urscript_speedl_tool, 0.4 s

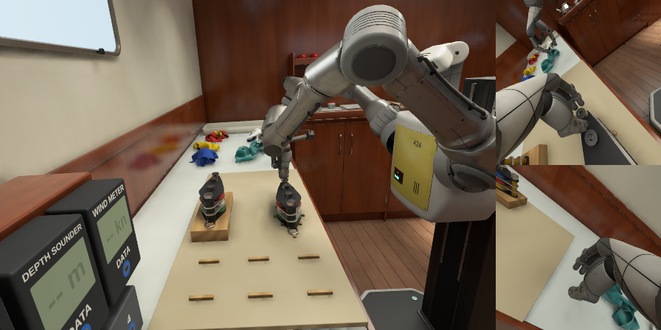R 104 294 1241, 0 100 0, -100 0 1, 35, tips 14 25 134, 26 76 135, 7 76 135, -11 44 71. L 101 348 888, 1 100 -1, -4 -1 -100, 29, tips 15 -28 134, 26 -73 135, 7 -73 135, -11 -44 71. Base. Camera 1269, -2 32 95, 100 6 0

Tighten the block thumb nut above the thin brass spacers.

speedl(in_tool([-0.001, 0.000, 0.000, 0.00, 0.00, 0.00]), a=5) # right
rq_move(169) # right
set_thumb([0.000, 0.000, 0.000]) # right
set_index([0.000, 0.000, 0.000]) # right
set_middle([0.000, 0.000, 0.000]) # right
set_ring([0.000, 0.000, 0.000]) # right
speedl(in_tool([-0.002, -0.003, 0.001, -0.01, 0.00, -2.07]), a=5) # left
rq_move(183) # left
set_thumb([0.000, 0.000, 0.000]) # left
set_index([0.000, 0.000, 0.000]) # left
set_middle([0.000, 0.000, 0.000]) # left
set_ring([0.000, 0.000, 0.000]) # left
set_base([0.000, 0.000, 0.000])
